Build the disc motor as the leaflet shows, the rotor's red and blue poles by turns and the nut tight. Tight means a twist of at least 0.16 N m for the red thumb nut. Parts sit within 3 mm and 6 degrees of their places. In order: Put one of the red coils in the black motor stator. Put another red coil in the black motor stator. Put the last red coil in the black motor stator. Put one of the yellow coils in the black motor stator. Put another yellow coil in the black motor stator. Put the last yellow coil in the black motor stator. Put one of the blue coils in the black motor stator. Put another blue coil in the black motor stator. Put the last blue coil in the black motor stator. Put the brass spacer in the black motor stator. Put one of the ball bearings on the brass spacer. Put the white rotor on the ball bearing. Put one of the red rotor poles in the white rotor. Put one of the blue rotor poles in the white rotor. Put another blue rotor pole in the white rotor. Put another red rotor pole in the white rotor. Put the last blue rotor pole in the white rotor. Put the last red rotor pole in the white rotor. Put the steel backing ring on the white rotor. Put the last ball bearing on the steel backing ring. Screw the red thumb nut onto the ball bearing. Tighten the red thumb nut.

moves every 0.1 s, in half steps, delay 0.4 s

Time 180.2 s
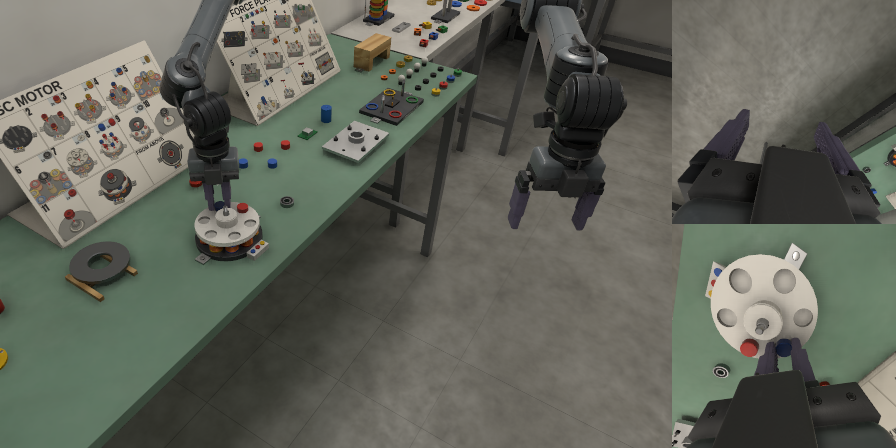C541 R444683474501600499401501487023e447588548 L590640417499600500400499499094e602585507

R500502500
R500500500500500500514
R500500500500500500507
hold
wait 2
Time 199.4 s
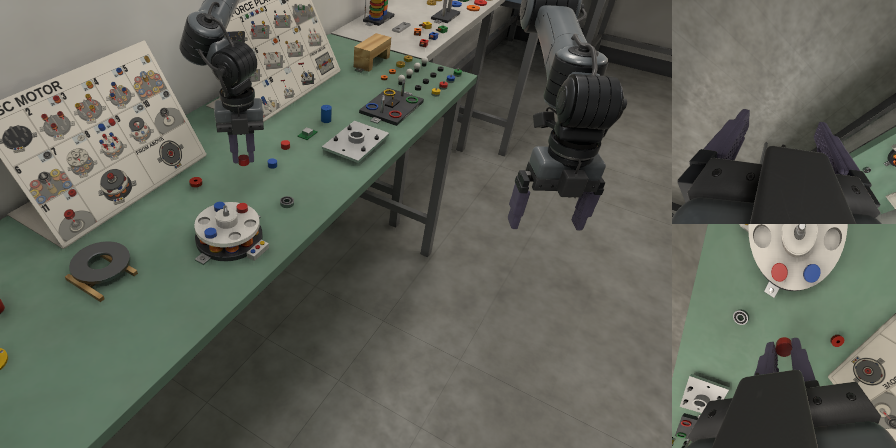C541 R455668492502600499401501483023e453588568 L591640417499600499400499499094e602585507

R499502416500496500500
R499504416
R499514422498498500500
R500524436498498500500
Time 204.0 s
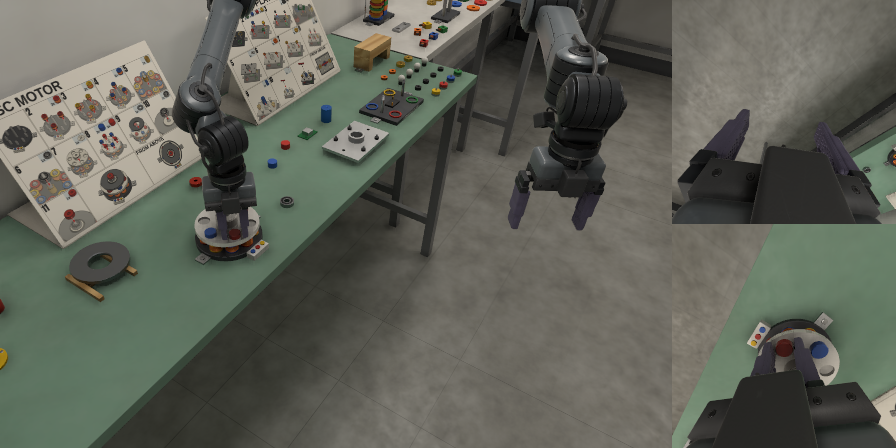C541 R455683453502600499402501479030e452587527 L590640417499600500400499499094e602585507

R500462502
R496464502
R496472500
R498480500
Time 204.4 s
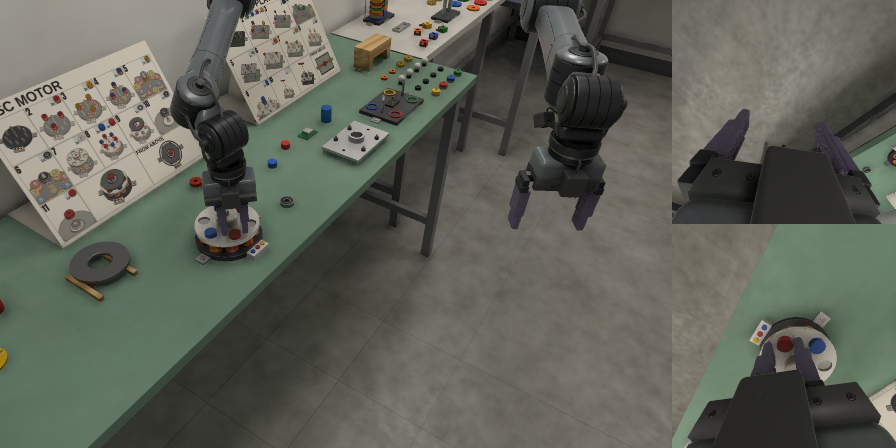C541 R456678453502600499402501479030e452588529 L590640417499600500400499499094e602585507

R500486500
hold
R500500500
hold
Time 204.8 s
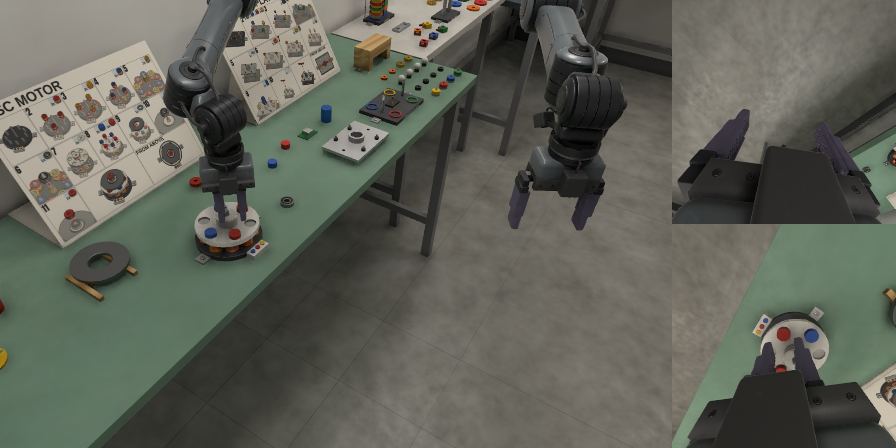C541 R455672453502600499402501479030e453588530 L590640417499600500400499499094e602585507

hold
R503500514500496500500
R504498530500494500508
R505500548500492500500
R508502562500490500500
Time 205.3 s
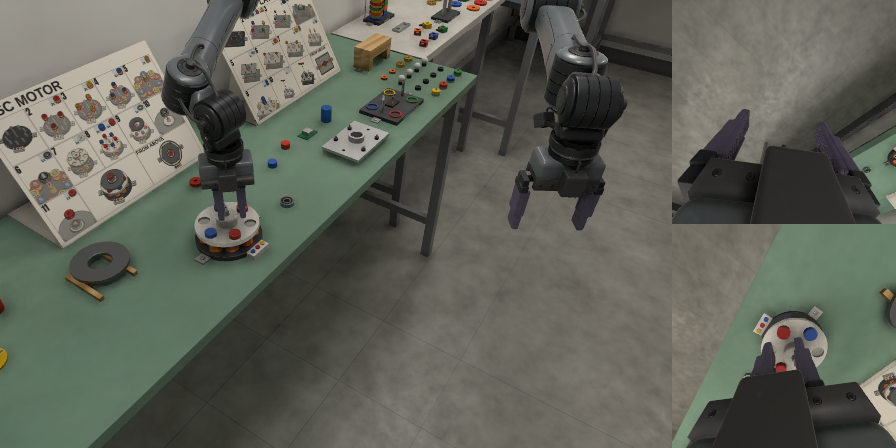C541 R455671453502600499402501479030e453588530 L590640417499600500400499499094e602585507

R511502575500488500500
R511502583500486500500
R511504585500486500500
R511506583500486500500
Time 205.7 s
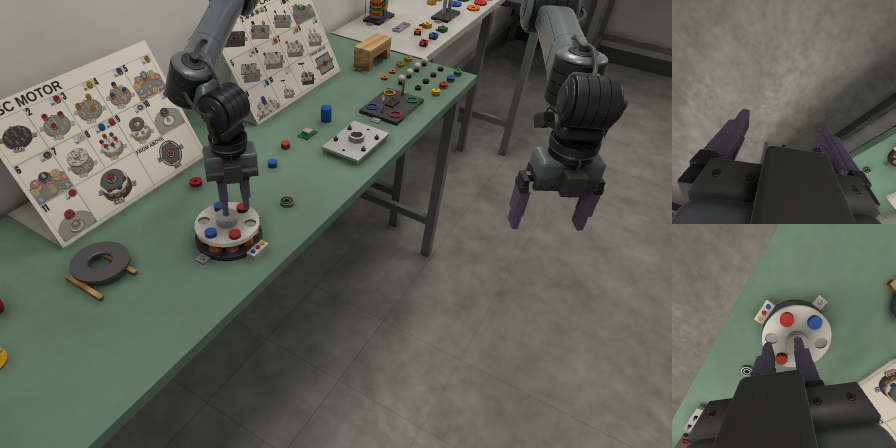C541 R456671463502600499404501473037e452590539 L590640417499600500400499499094e602585507

R511508583502484500500
R509508586502484500500
R507510586500486500500
R507510586500486498500
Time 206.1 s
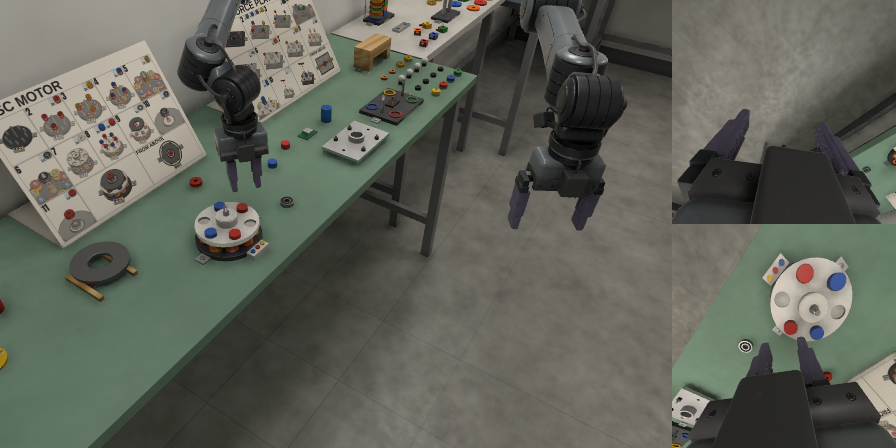C541 R459671481501600499407501462038e449588557 L590640417499600500400499499094e602585507

R507510584500486498500
R509508584500486500500
R513508587500484500500
R515510585500484500500
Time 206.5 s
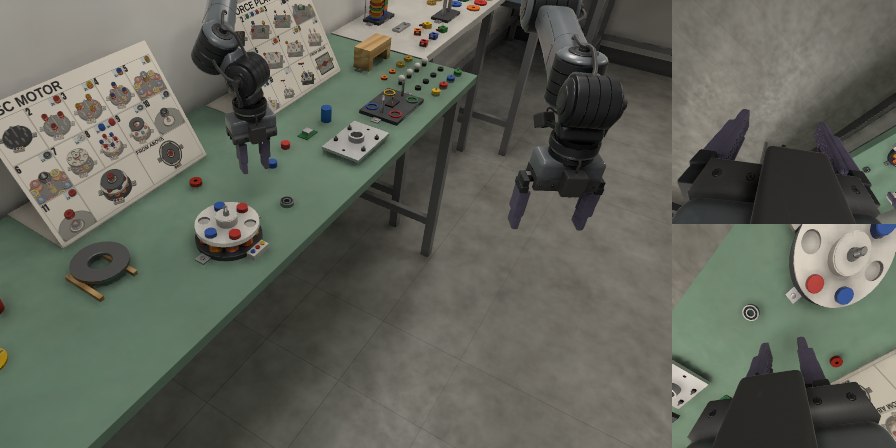C541 R461673501502600500412501452038e443582573 L590640417499600500400499499094e602585507

R513514579500486500500
R510520569498488500500
R505532548500492500500
R504542526500496500500
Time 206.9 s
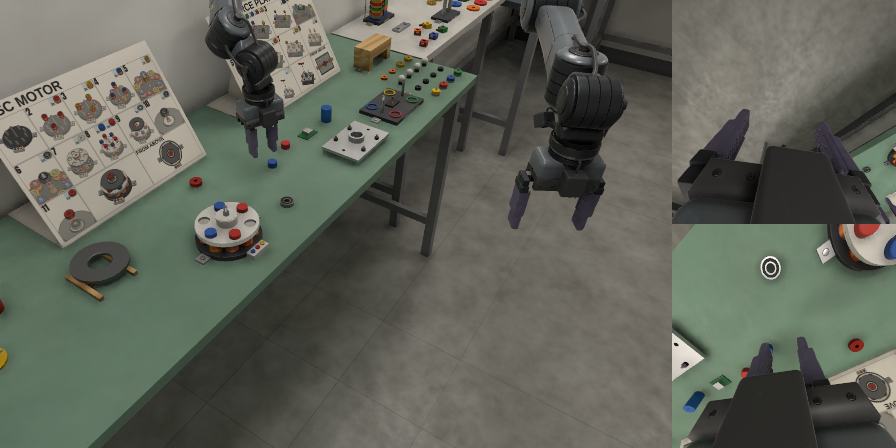C541 R464675520502600500419501442038e437571585 L590640417499600500400499499094e602585507

R504540508
R502530504
R500516500
R500504500
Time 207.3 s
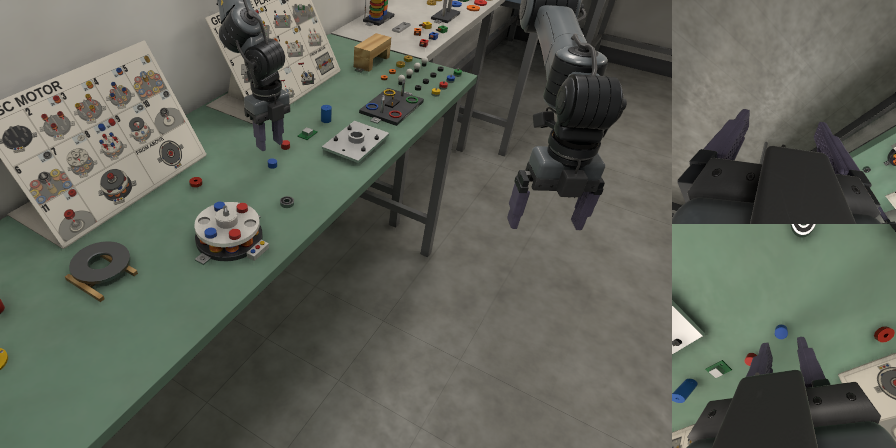C541 R466682531502600500423501437038e434567589 L590640417499600500400499499094e602585507

hold
hold
R502508498
R504516496
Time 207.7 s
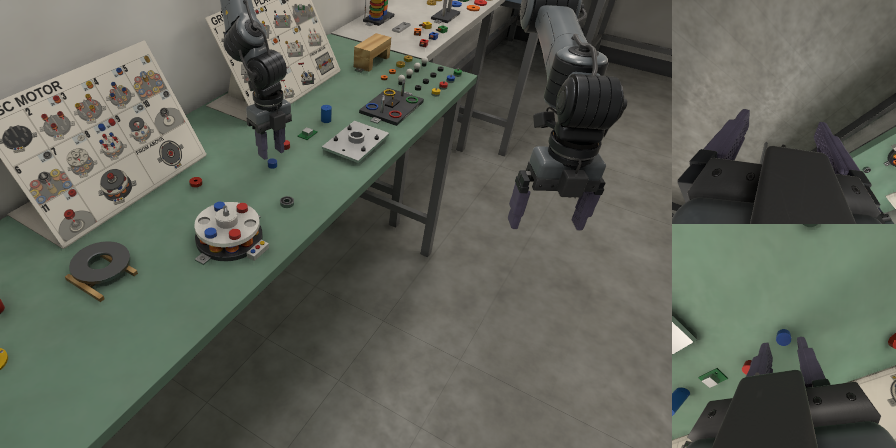C541 R466686531502600500423501437038e436569588 L590640417499600500400499499094e602585507

R504522496
R500522496
R500520498
R502514500
hold
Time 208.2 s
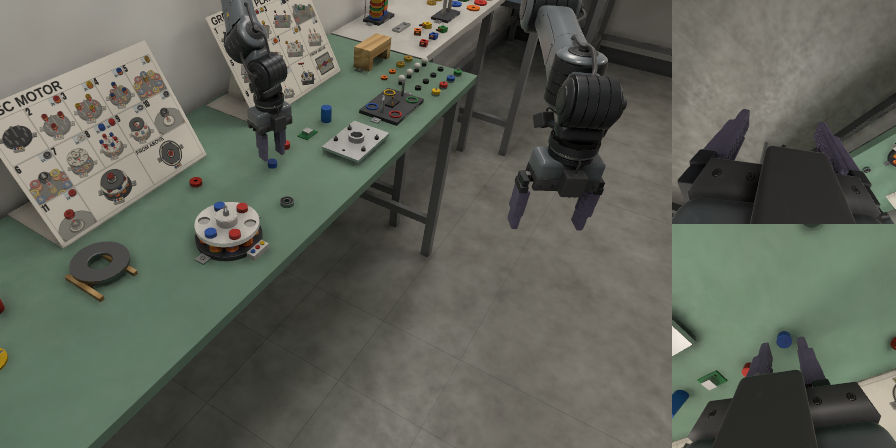C541 R466689530502600500423501437038e437571586 L590640417499600500400499499094e602585507

R500502500
R500500498500500500481
hold
hold
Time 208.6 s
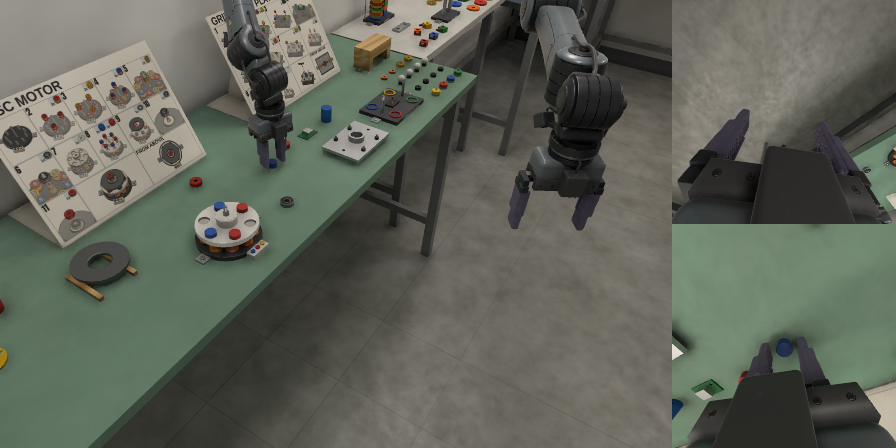C541 R467693530502600500423501437038e438573585 L591640417499600500400499499094e602585507

hold
hold
hold
hold
